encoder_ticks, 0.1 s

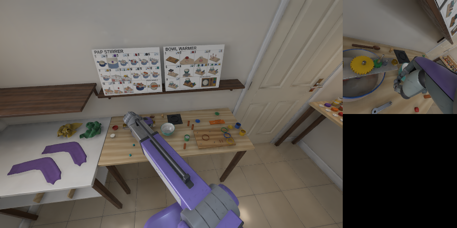R joints -11 83 118 -39 -77 85, 695 19 138, 2 -2 -100, 40 -91 3, 0, tips 15 37 121, 16 62 122, 7 32 73, -8 29 66, -17 31 59. Torso joints 708. Base. Camera 31 136 892, 66 -31 -69, -43 -90 0
1917,2994,118,1609,1176,3014,0,15,37,121,16,62,122,7,32,73,-8,29,66,-17,31,59,708,0,0,2048

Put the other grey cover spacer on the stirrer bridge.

1911,3002,130,1625,1235,2927,0,16,43,119,17,56,121,7,32,74,-8,29,64,-16,31,60,708,0,0,2048
